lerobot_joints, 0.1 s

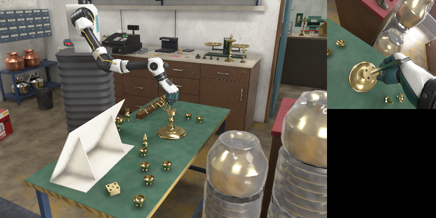R joints 28 32 65 24 -68 19, 530 -508 203, -9 15 -98, 86 -49 -15, 6, tips 13 35 126, 22 58 124, 2 53 125, -9 38 59, -21 38 54. Torso joints 461. Base. Camera 433 -1968 740, 4 93 -37, 100 -4 -1
{"j1.pos": 28.2, "j2.pos": 31.8, "j3.pos": 65.4, "j4.pos": 23.6, "j5.pos": -68.4, "j6.pos": 19.4, "grip.pos": 6, "thumb_x.pos": 12.6, "thumb_y.pos": 34.7, "thumb_z.pos": 126.2, "index_x.pos": 21.7, "index_y.pos": 57.6, "index_z.pos": 123.6, "middle_x.pos": 2.2, "middle_y.pos": 53.2, "middle_z.pos": 124.6, "ring_x.pos": -9.4, "ring_y.pos": 37.8, "ring_z.pos": 59.4, "little_x.pos": -21.0, "little_y.pos": 37.6, "little_z.pos": 54.1, "t1.pos": 460.6, "forward.pos": 0.0, "left.pos": 0.0, "turn_left.pos": 0.0}

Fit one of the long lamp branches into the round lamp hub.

{"j1.pos": 27.7, "j2.pos": 31.8, "j3.pos": 66.0, "j4.pos": 23.0, "j5.pos": -68.2, "j6.pos": 20.5, "grip.pos": 0, "thumb_x.pos": 14.7, "thumb_y.pos": 52.3, "thumb_z.pos": 121.0, "index_x.pos": 20.7, "index_y.pos": 49.8, "index_z.pos": 120.9, "middle_x.pos": 4.0, "middle_y.pos": 44.6, "middle_z.pos": 119.9, "ring_x.pos": -9.6, "ring_y.pos": 37.9, "ring_z.pos": 59.1, "little_x.pos": -20.6, "little_y.pos": 37.7, "little_z.pos": 54.9, "t1.pos": 460.6, "forward.pos": 0.0, "left.pos": -0.1, "turn_left.pos": 0.0}
